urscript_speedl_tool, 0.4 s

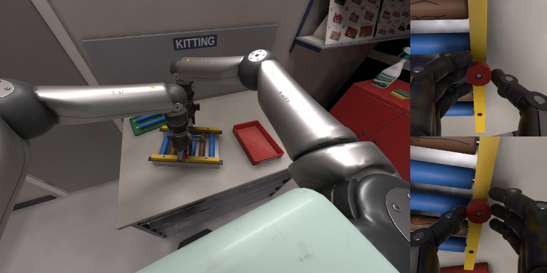R -83 528 542, 0 100 0, -16 0 99, 27, tips 0 -23 145, 23 21 147, 0 22 147, -23 20 147. L -95 526 346, 0 100 0, -15 0 -99, 30, tips 0 24 146, 23 -16 145, 0 -24 147, -23 -16 146. Base. Head -23 49. Camera 1479, 0 76 66, 100 0 0

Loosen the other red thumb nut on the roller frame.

speedl(in_tool([0.002, -0.002, -0.004, 0.01, -0.01, -1.92]), a=5) # right
rq_move(237) # right
set_thumb([0.000, 0.057, -0.027]) # right
set_index([0.000, -0.032, -0.012]) # right
set_middle([0.000, -0.035, -0.014]) # right
set_ring([0.000, -0.031, -0.010]) # right
speedl(in_tool([-0.001, -0.001, 0.000, 0.00, 0.00, 1.92]), a=5) # left
rq_move(169) # left
set_thumb([0.000, 0.016, -0.002]) # left
set_index([0.000, -0.028, 0.003]) # left
set_middle([0.000, -0.010, -0.002]) # left
set_ring([0.000, -0.028, 0.003]) # left
set_base([0.000, 0.000, 0.000])
set_head([0.00, 0.00])
